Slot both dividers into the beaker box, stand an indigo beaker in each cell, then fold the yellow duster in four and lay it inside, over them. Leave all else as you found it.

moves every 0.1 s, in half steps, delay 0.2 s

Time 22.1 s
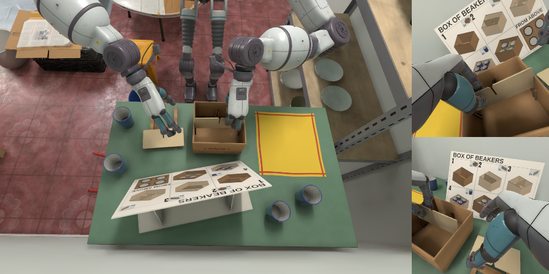C567 R477671343546589503518494402099t521498653i530618655m506618654e364580432 L528677342494600493492506599000t522453653i529436655m506433653e628655426

hold
hold
hold
L500500500500502500500
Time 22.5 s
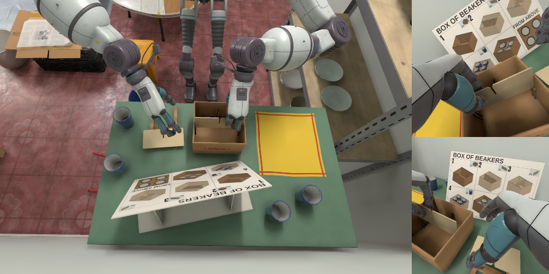C567 R477671343546589503518494402099t521498653i530618655m506618654e364580432 L528677342493600494494506600000t522453653i529436655m506433653e629655427

L500508500
L500518500
Lt502488497
L500506500
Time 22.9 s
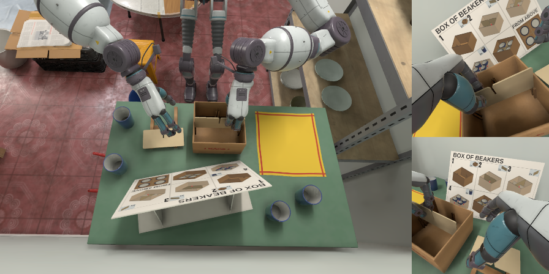C567 R477671343546589503518494402099t521498653i530618655m506618654e364580432 L528678342493600494495506600000t522453653i529436655m506433653e629655427

hold
hold
L500520500e503502505
L500542500e504510509
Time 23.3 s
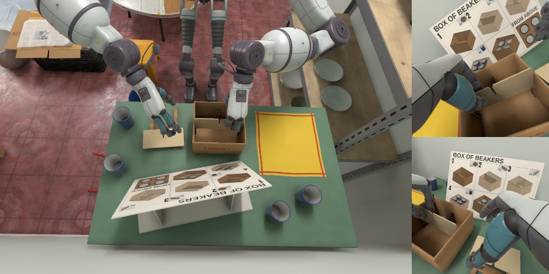C567 R477671343546589503518494402099t521498653i530618655m506618654e364580432 L528679342493600494495506600000t521453653i529435655m506433653e629656428

L500556500
L500554500
L502540500
L502526500
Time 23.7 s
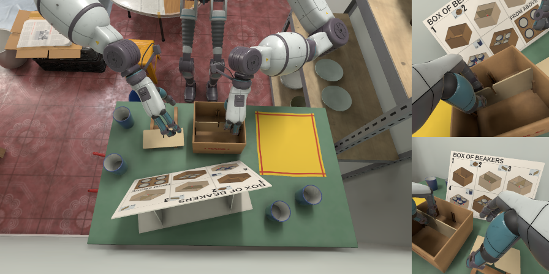C567 R477671343546589503518494402099t521498653i530618655m506618654e364581432 L528688342493600494495506600000t521453653i529435655m506433653e629658429

L500512500
L500506500
hold
hold
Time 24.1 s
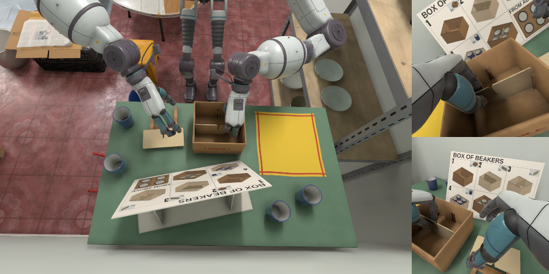C567 R477671343546589503518494402099t521498653i530618655m506618654e364580432 L528692341493600493495506600000t521453653i529435655m506433653e629661431

R481522492500506518500t500498500i500502500m500502500 Lt502491497i500507497m500503498
R463546483500510535500t500496500i500504500m500504500 Lt501497499i500502499m500501499
R450570476501514548500m500504500 Lt500501500i500499500m500499500
R447582473501516551500 L500496500
R450582474499514549500e541524454 L500468500t500501500i500499500m500499500
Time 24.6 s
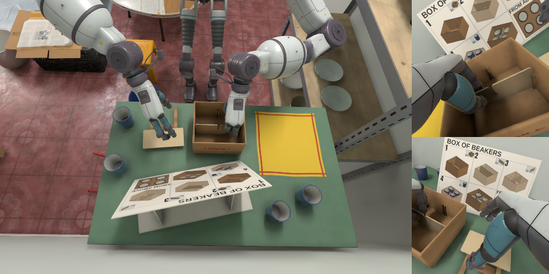C567 R471677341532595501514496401105t521495653i530621655m506621655e366580430 L528692342493600493495506600000t521454653i529435655m506433653e629661431

R459570480499510539500e531536462 L500436498t500501500m500499500
R476542490499506524500e520526476 L498420500t500503500i500497500m500497500e501464480
L498428500t500507500i500492500m500493501e497464479
R500498500 L500454500t500509500i500487500m500490501
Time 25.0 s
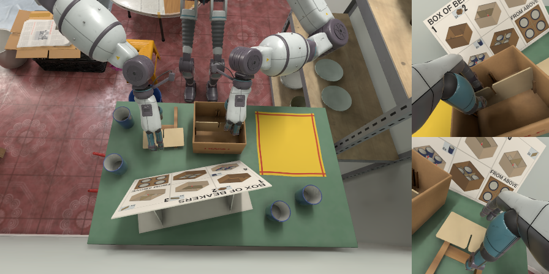C567 R461693336503600500505500400108t521494653i530622655m506622655e374583421 L528684341493600493495506600003t521456653i529433655m506431654e629659429

Lm500491501
L500500500
hold
Lt501500500i501499500
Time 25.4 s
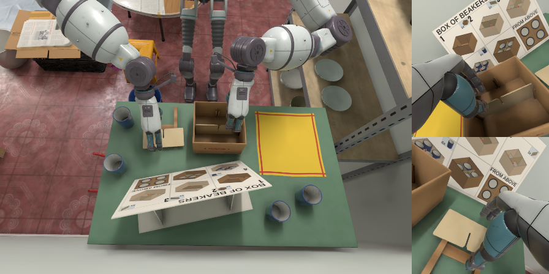C567 R460694336500600499505499400108t521494653i530622655m506622655e375584420 L528676342493600494495506600023t521464653i529421655m506421655e629654427

R500502500t500501500m500498500
R500514492502496500500t500505500i500496500m500495500 Lt500503500i500496500m500496500
R501530486502492500500t500508500i500492500m500492500 Lt500506500i500494500m500494500
R501536488502492500500t500510500i500490500m500490500
